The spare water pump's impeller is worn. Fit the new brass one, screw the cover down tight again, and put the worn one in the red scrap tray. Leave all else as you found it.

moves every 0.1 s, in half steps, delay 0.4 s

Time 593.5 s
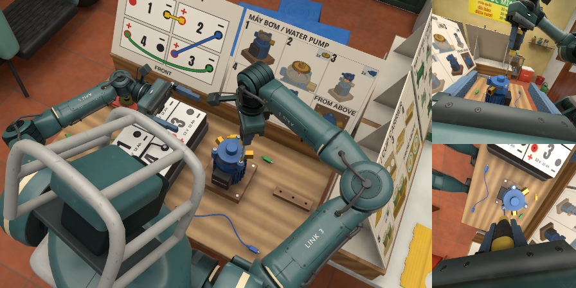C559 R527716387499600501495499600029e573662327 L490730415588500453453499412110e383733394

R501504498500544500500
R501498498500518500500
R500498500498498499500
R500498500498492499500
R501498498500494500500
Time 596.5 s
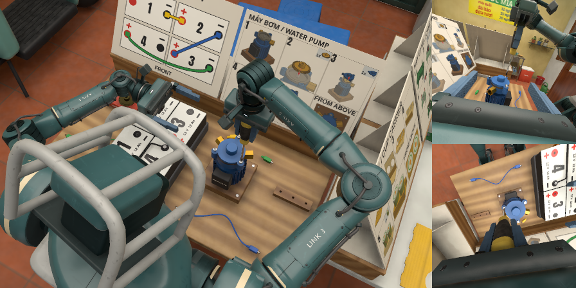C559 R527715387500600499410500543029e574669330 L490730415588500453453499412110e383733394

R500500500500408500500
R502500501500408500500
R502500501500408500500
R500500500500408500500e499506504
R498500499501406498500
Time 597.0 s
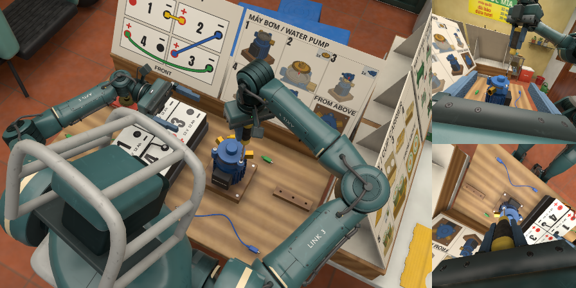C559 R527715387501600499408500460029e574672331 L490730415588500453453499412110e383733395

R498498501501408498500
R500500500500408500500
R500500500500408500500e501494498
R502500501500406500500e502486494
R500498500500408500500
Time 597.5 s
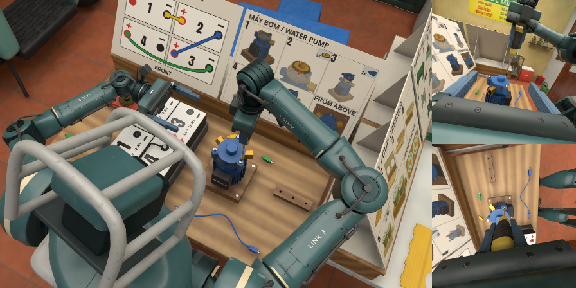C559 R527715387502600501479501402029e575676332 L490730415588500453453499412110e383733394

R500500500500408500500
R502500501500406500500
R500500500501406498500
R498500499501428498500
R499500502498464499500
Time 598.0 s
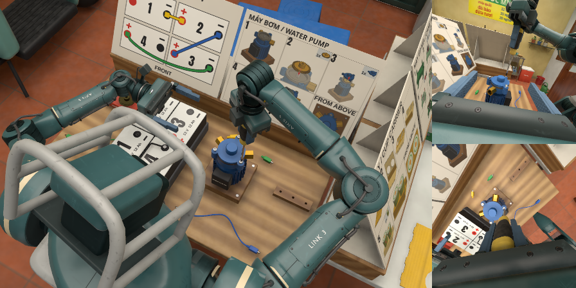C559 R527715387501600501559501419029e575676332 L490730415588500453453499412110e383733394

hold
hold
hold
hold
hold
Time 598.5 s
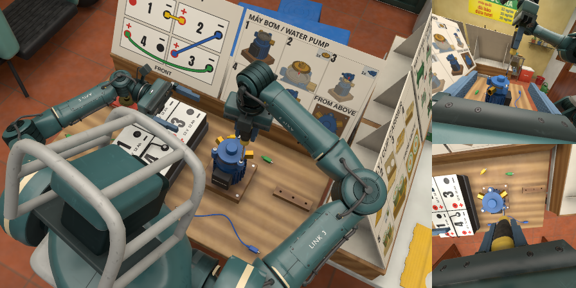C559 R527715388500600502594500466029e575678332 L490730415588500453453499412110e383733394

R498500499
hold
hold
R499498502
hold
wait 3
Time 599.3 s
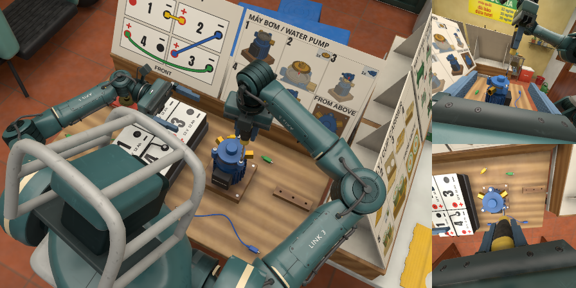C559 R527715388500600501594500466029e575678332 L490730415588500453453499412110e383733394

hold
R500502500
R500504500
R500506500
R500506500
R501506498
R500506500
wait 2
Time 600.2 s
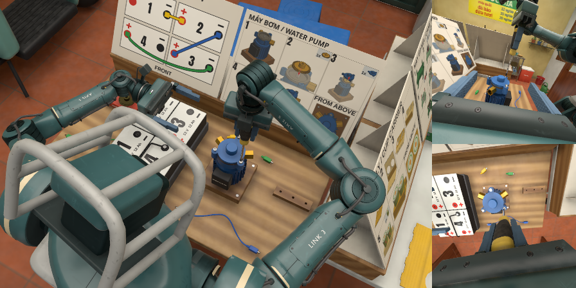C559 R527716388500600501594500466029e575678333 L490730415588500453453499412110e383733394

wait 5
R500506500
R500508500
hold
R500508500500512500500
R500510500500536500500
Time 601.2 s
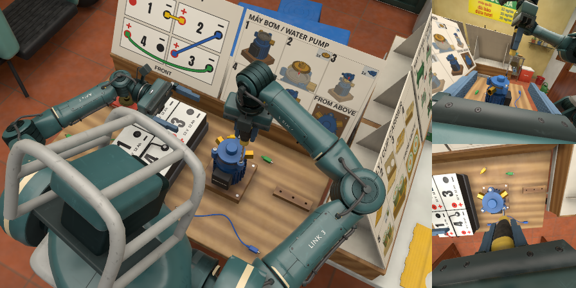C559 R527716388500600501594500466029e575679333 L490730415588500453453499412110e383733394

R500508500500552500500
R500508500500558500500
R500508500500560500500
R502510501499560502500
R502510501499560502500
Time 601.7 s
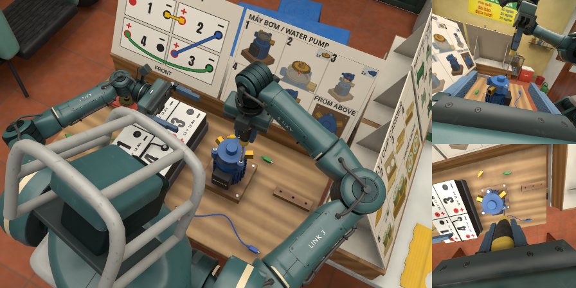C559 R527716388501600501587500451029e575678333 L490730415588500453453499412110e383733394

R500508500500560500500
R500508500500560500500
R500510500500560500500
R500510500500560500500
R500510500500560500500
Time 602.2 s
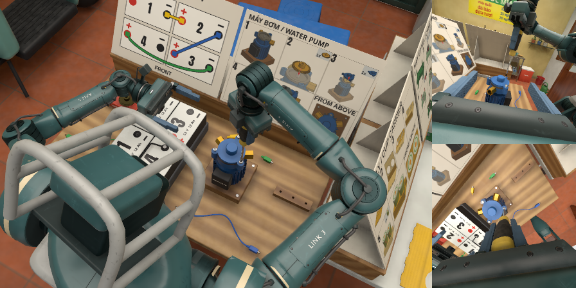C559 R527716388501600501549500413029e575677332 L490730415588500453453499412110e383733394

R500508500500560500500
R502508501499560502500
R502510501499560502500
R500510500500560500500
R500510500500560500500
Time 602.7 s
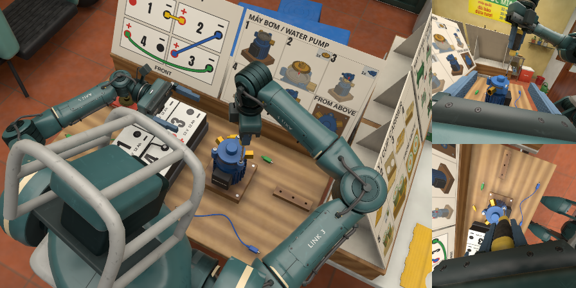C559 R527716388502600501492501400029e575675332 L490730415588500453453499412110e383733394

R500508500500560500500
R500510500500560500500
R500510500500560500500
R500508500500560500500
R502510501499560502500
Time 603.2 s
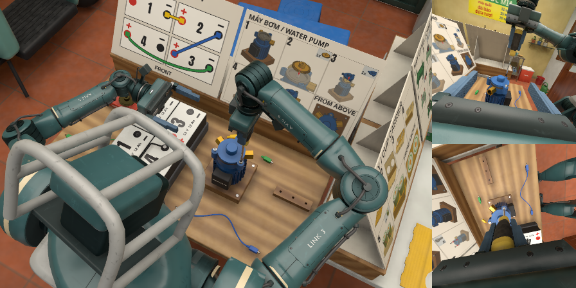C559 R527716388501600500446501416029e575674332 L490730415588500453453499412110e383733394

R502510501499560502500
R500508500500560500500
R500508500500560500500
R500510500500560500500
R500510500500560500500
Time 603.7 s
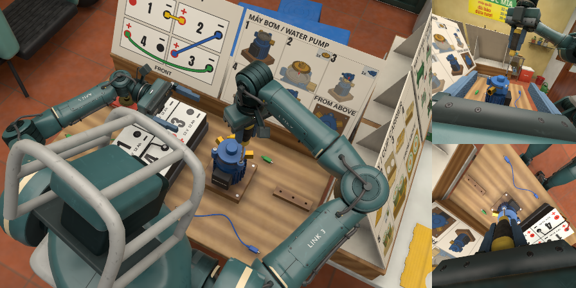C559 R527716388501600499410500456029e574673331 L490730415588500453453499412110e383733394

R500510500500560500500
R502510501499560502500
R502510501499560502500
R500508500500560500500
R499508502498558499500
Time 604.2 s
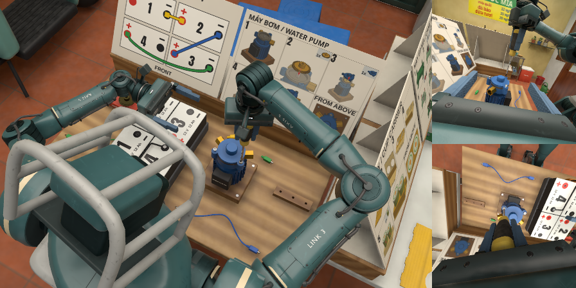C559 R527716387501600500400501509029e574671330 L490730415588500453453499412110e383733394

R500510500500558500500
R502510501499560502500
R502510501499560502500
R500510500500560500500
R501508498500560500500
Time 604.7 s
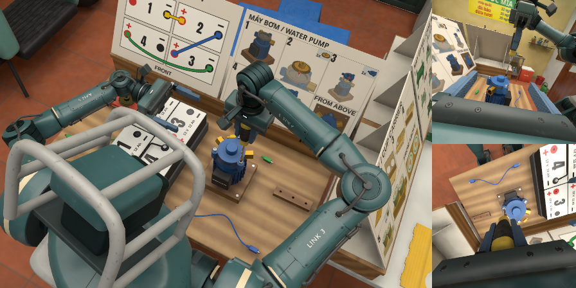C559 R527716387500600499419500559029e574669330 L490730415588500453453499412110e383733394

R500510500500560500500
R501510502498560501500
R499510502498560499500
R500510500500560500500
R500510500500560500500
